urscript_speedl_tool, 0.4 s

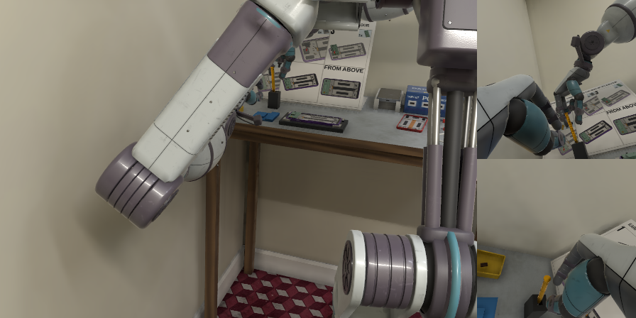R 132 318 1567, -10 99 6, -68 -12 72, 9, tips 21 37 153, 23 79 155, 9 53 90. L 69 347 1431, 44 36 82, 4 91 -42, 0, tips 22 -45 154, 25 -71 155, 9 -55 93. Base. Camera 1254, 1 37 93, 100 -3 0

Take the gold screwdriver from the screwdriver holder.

speedl(in_tool([0.002, 0.000, 0.000, 0.01, -0.04, 0.00]), a=5) # right
rq_move(229) # right
set_thumb([0.000, -0.007, 0.000]) # right
set_index([-0.002, 0.008, 0.000]) # right
set_middle([0.000, 0.002, 0.003]) # right
speedl(in_tool([0.000, 0.000, 0.000, 0.00, 0.00, 0.00]), a=5) # left
rq_move(254) # left
set_thumb([0.000, 0.000, 0.000]) # left
set_index([0.000, 0.000, 0.000]) # left
set_middle([0.000, 0.000, 0.000]) # left
set_base([0.000, 0.000, 0.000])
